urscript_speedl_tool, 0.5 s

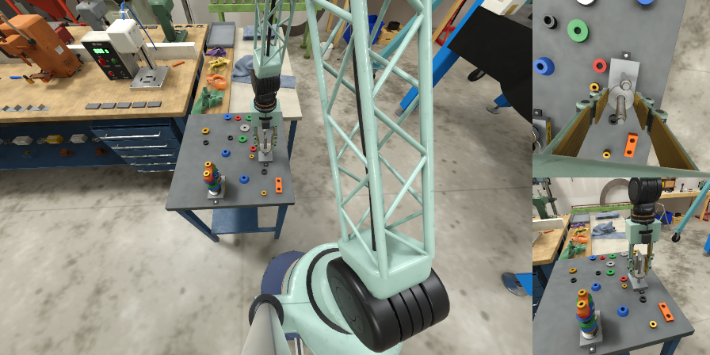R -4 695 606, 0 100 0, 100 0 5, 57. Camera 793, 0 86 51, 100 0 0

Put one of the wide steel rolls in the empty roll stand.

speedl(in_tool([0.001, 0.000, 0.086, 0.00, 0.00, 0.00]), a=5)
rq_move(186)
